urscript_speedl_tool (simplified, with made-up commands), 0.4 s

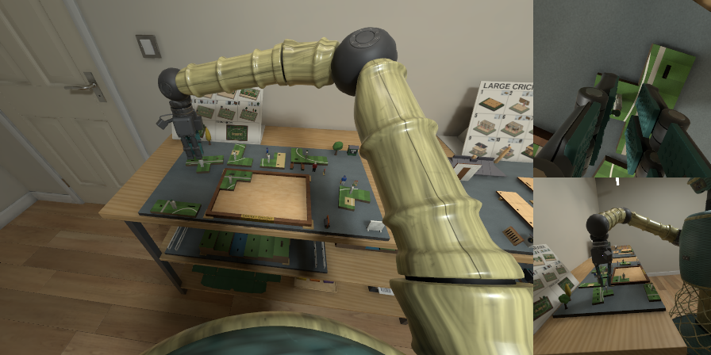R -258 421 604, 0 100 0, -9 0 100, 19. Base. Head -7 42. Camera 511, 0 67 74, 100 0 0

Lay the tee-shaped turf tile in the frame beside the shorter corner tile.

speedl(in_tool([0.002, 0.000, 0.042, 0.00, 0.00, 0.00]), a=5)
rq_move(211)
set_base([0.000, 0.000, 0.000])
set_head([0.00, 0.00])
